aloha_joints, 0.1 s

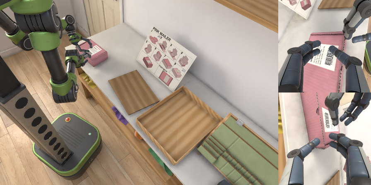R joints -40 -15 101 -1 -62 39, 445 10 89, 85 18 -50, 53 -18 83, 21, tips 0 -20 146, 12 19 146, -12 19 146. L joints -1 9 79 36 -110 -24, 515 49 116, 26 -75 -61, -89 6 -45, 20, tips 0 19 145, 12 -18 147, -12 -18 147. Torso joints 731. Base. Camera -268 -845 1089, 52 29 -80, 53 -85 4
[-0.018, 0.164, 1.383, 0.621, -1.926, -0.418, 0.16, 0.000, 0.019, 0.145, 0.012, -0.018, 0.147, -0.012, -0.018, 0.147, -0.702, -0.268, 1.767, -0.010, -1.086, 0.684, 0.17, 0.000, -0.020, 0.146, 0.012, 0.019, 0.146, -0.012, 0.019, 0.146, 0.731, 0.000, 0.000, 0.000]

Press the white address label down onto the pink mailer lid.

[-0.018, 0.164, 1.381, 0.620, -1.925, -0.419, 0.16, 0.000, 0.020, 0.146, 0.012, -0.017, 0.146, -0.012, -0.017, 0.147, -0.711, -0.274, 1.776, -0.014, -1.089, 0.694, 0.17, 0.000, -0.020, 0.146, 0.012, 0.018, 0.146, -0.012, 0.019, 0.146, 0.731, 0.000, 0.000, 0.000]
